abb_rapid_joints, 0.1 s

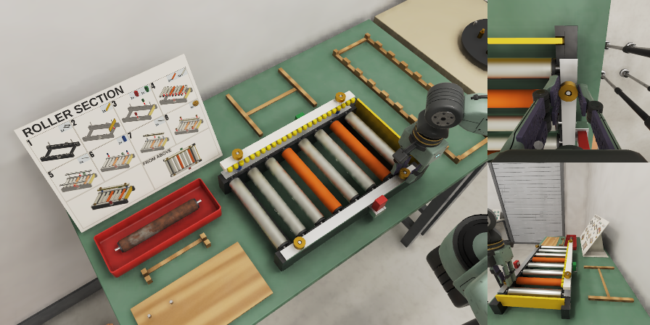R joints 104 109 -67 139 120 -90 129, 475 -133 940, 0 0 -100, -100 0 0, 26. Torso joints 618. Base. Camera 236 486 1815, 46 -29 -84, -55 -84 -2
MoveAbsJ [104.1,109.1,-66.6,138.7,119.9,-90.2,128.7], vmax, fine, tool0;
g_MoveTo 25.7;
Set_torso [618.3];
Set_base [0.0,0.0,0.0];

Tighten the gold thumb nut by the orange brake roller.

MoveAbsJ [104.9,110.6,-67.0,138.9,120.1,-88.6,153.0], vmax, fine, tool0;
g_MoveTo 15.8;
Set_base [0.0,-0.1,0.0];
